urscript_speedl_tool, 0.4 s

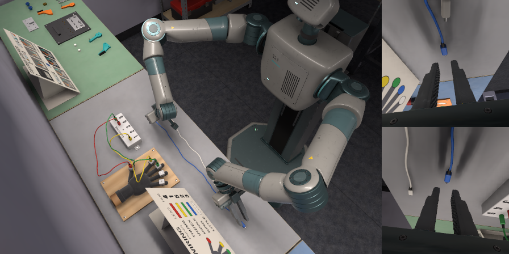R -248 1175 826, -39 77 51, -79 0 -61, 22. L 151 1176 294, 38 77 -52, 80 0 59, 22. Camera 2032, -4 85 53, 100 5 0

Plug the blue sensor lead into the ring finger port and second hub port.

speedl(in_tool([0.040, 0.001, 0.045, 0.02, 0.00, 0.01]), a=5) # right
rq_move(211) # right
speedl(in_tool([0.039, 0.004, 0.045, 0.00, 0.00, 0.00]), a=5) # left
rq_move(211) # left
